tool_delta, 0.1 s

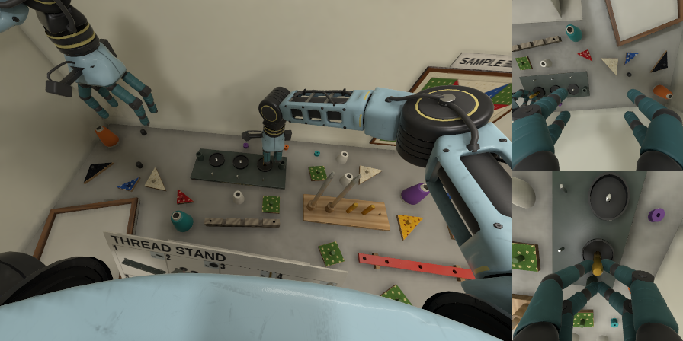R 50 556 386, 0 100 0, -7 0 100, 7, tips 18 -11 130, 19 11 131, -19 5 130, -19 -5 130. L -281 308 338, 1 100 0, -98 1 21, 80, tips 18 48 131, 19 -48 131, -19 -49 131, -19 48 131. Base. Head 5 59. Camera 620, 0 86 51, 100 0 0

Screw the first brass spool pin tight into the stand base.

R500495501500500526493t500524487i500462472m500467474r500533474 L500500500500500500501t500500500i500500500m500500500r500500500 B500500500
